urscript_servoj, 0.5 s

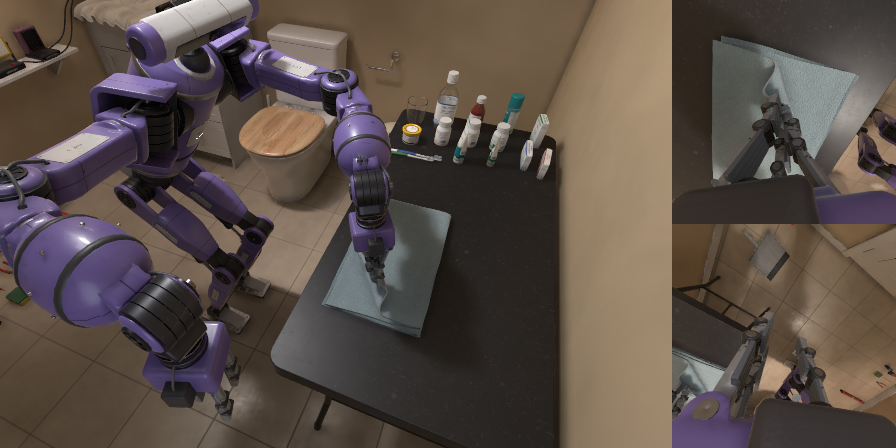R joints 116 108 -86 75 -75 89 -116, 540 -600 200, 0 0 -100, -94 -34 0, 40. L joints 127 20 -84 56 90 -78 3, 687 -189 90, 13 -4 -99, -87 -48 -9, 0. Torso joints 304. Camera 811 -735 833, -26 64 -72, 93 38 0
servoj([2.0301, 1.8867, -1.4949, 1.3149, -1.3050, 1.5489, -2.0329]) # right
rq_move(176) # right
servoj([2.2108, 0.3412, -1.4703, 0.9816, 1.5707, -1.3670, 0.0549]) # left
rq_move(255) # left
set_torso([0.304])

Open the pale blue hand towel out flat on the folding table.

servoj([2.0282, 1.8855, -1.4966, 1.3153, -1.3051, 1.5462, -2.0324]) # right
servoj([2.1594, 0.3365, -1.5044, 0.8931, 1.5616, -1.2929, 0.0030]) # left
rq_move(223) # left
set_torso([0.305])
